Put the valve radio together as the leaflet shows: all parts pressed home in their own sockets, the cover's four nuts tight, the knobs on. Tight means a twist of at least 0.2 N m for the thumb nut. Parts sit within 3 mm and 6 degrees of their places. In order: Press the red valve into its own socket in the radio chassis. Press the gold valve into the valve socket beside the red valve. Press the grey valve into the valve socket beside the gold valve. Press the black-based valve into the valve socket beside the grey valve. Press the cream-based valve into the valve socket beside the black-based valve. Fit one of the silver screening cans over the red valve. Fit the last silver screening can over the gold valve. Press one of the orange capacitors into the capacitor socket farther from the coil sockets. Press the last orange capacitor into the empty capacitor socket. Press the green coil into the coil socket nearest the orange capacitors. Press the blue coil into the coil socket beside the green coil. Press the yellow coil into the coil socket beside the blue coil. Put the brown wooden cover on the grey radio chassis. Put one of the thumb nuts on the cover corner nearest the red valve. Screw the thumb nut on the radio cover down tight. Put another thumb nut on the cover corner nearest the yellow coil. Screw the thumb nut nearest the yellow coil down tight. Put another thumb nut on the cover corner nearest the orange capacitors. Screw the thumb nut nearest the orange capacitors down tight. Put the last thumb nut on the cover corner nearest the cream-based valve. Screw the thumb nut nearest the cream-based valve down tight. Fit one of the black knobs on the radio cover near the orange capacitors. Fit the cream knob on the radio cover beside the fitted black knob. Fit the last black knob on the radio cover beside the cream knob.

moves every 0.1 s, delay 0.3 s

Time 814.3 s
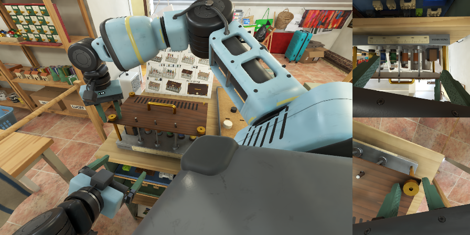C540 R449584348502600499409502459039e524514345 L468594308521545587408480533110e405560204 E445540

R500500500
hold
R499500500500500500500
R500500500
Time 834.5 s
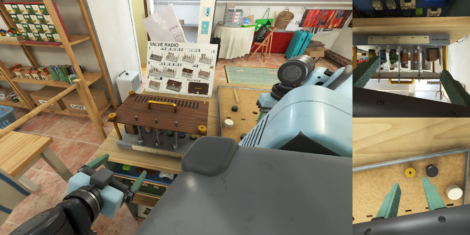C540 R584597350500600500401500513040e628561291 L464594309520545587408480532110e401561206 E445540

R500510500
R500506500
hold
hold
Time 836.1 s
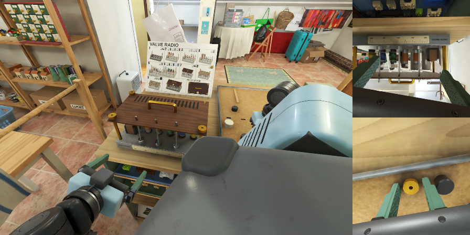C540 R584616351501600500401501513040e627566287 L464594309520545587408480532110e401561206 E445540

hold
R500500500500500500493
hold
R500500500500500500493
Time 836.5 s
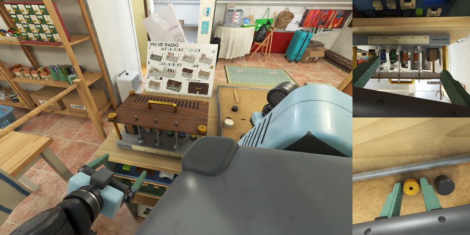C540 R584616351501600500401501513033e627566287 L464594309520545587408480532110e401561206 E445540

hold
R500500500500501500493
hold
hold
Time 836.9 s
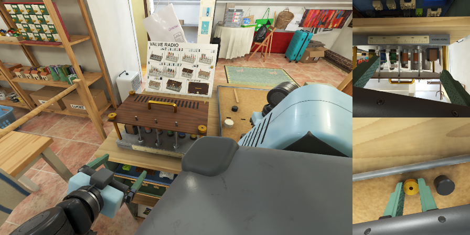C540 R584616351501600500401501513025e627566287 L464594309520545587408480532110e401561206 E445540

R500495500
R500490500
R499487500
R498484500
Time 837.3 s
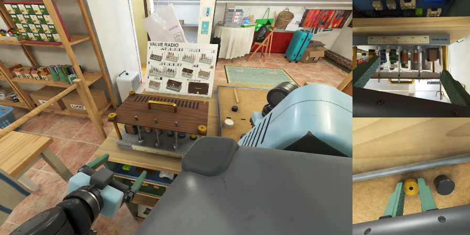C540 R584616351501600500401501513025e627566287 L464594309520545587408480532110e401561206 E445540

R498480500
R499477500
R498475501
R496472502e500490510
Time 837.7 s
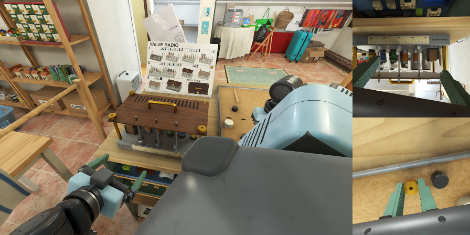C540 R584610351500600500401500513025e628565288 L464594309520545587408480532110e401561206 E445540

R491471504
R485471507
R478473510
R471475513
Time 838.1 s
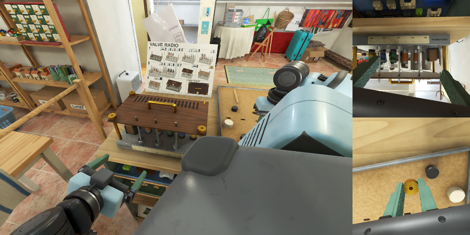C540 R587597350500600500401500514025e632560289 L469592308521545587408480533110e405559204 E445540

R465479517
R462481520
R461485520
R461487518
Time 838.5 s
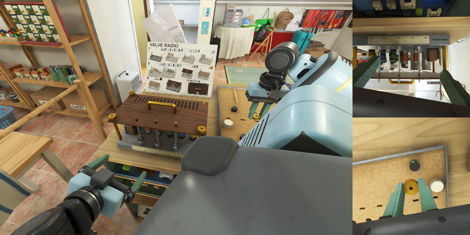C540 R576586354501600500401501514025e629557301 L469593308521545587408480533110e405560204 E445540

R463488516
R466488514
R469489512
R470490510
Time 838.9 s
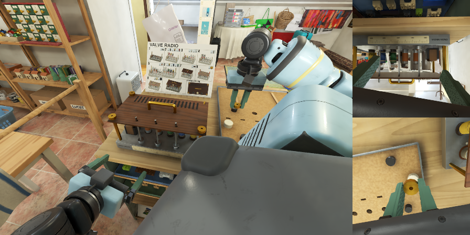C540 R560579362501600500401501514025e620552319 L469593308521545587408480533110e405560204 E445540

R473493508
R475495507
R478496506
R480496506
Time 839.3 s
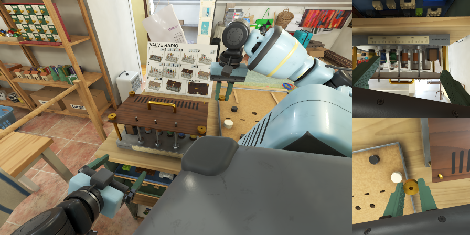C540 R546575367501600500401501514025e610548332 L469593308521545587408480533110e405560204 E445540

R483496505
R486497504
R490498503
R493498503
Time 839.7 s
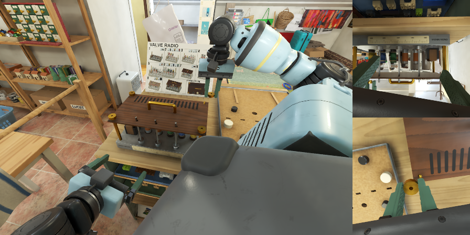C540 R537573370501600500401501514025e603545338 L469593308521545587408480533110e405560204 E445540

hold
hold
R500500500
hold
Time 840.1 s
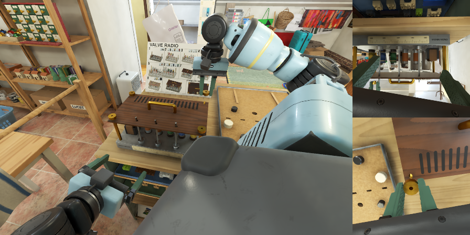C540 R533572371501600500401501514025e599544341 L469593308521545587408480533110e405560204 E445540

hold
R500503500e499507500
R500506499
R501507499
R501506500
R501509500
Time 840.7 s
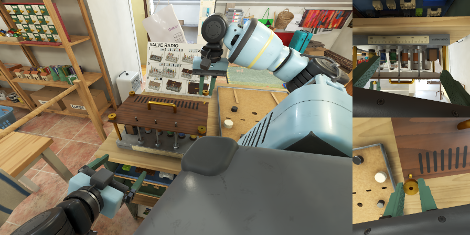C540 R533573371500600500401500514025e599545341 L469593308521545587408480533110e405560204 E445540

R500508500
R500506500
R500504500
R500502500
